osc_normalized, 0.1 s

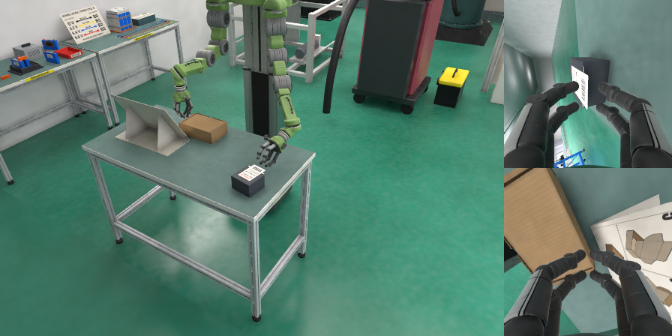R 573 -112 147, 1 0 -100, 93 -38 1, 5, tips 19 -10 147, 18 11 146, -18 10 147, -18 -11 146. L 676 478 90, 89 -17 -42, -41 8 -91, 27, tips 18 22 147, 18 -22 147, -18 -22 147, -18 22 147. Base. Camera 2030 1332 1182, -67 -46 -58, -54 84 -3

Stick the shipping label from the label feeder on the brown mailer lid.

[0.009, 0.006, -0.005, 0.000, 0.000, 0.000, 0.92, 0.000, 0.000, 0.000, 0.000, 0.000, 0.000, 0.000, 0.000, 0.000, 0.000, 0.000, 0.000, 0.008, 0.006, -0.010, 0.000, 0.000, 0.000, 0.56, 0.000, 0.000, 0.000, 0.000, 0.000, 0.000, 0.000, 0.000, 0.000, 0.000, 0.000, 0.000, 0.005, 0.002, 0.000]
